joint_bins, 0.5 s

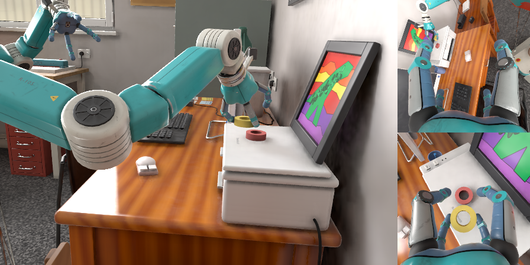R joints 41 64 -5 86 -111 72 -46, 618 -483 214, 69 16 -70, -33 -79 -51, 64, tips 0 -39 123, 39 0 123, 0 39 123, -40 0 123. L joints 67 47 -16 110 -71 82 -107, 420 91 360, -1 -83 -55, -100 3 -2, 126, tips 0 73 123, 73 0 123, 0 -73 123, -73 0 123. Torso joints 305. Camera 5 -1009 384, 63 73 -28, 76 -64 4

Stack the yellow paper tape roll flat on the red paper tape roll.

146 118 115 106 122 124 121 100 128 128 128 128 128 128 128 127 127 128 128 128 128 128 128 128 128 128 128 255 128 128 128 128 128 128 128 128 128 128 128 128 128
